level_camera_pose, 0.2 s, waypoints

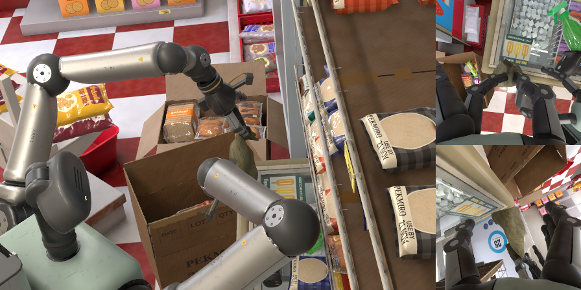R -96 1185 1363, 7 67 74, -90 -28 34, 122, tips 0 -71 145, 23 69 147, 0 69 147, -23 69 147. L -57 1094 1462, 41 91 3, 8 0 -100, 3, tips 0 14 147, 23 -105 127, 0 -6 143, -23 -104 128. Camera 2109, -7 61 79, 99 11 0
R476796591507567574410472534122t500500500i500500500m500500500r500500500 L486773616541591503508500400003t500500500i500500500m500500500r500500500

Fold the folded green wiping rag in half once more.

L484773616538593498494500400000t500495498i500499499m500506497
